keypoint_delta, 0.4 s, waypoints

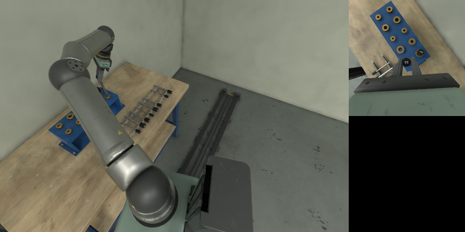R -400 547 661, -40 88 -25, -52 0 85, 21. Base. Camera 824, 0 80 60, 100 0 0

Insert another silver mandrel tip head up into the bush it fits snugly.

R500553500488501517510501481
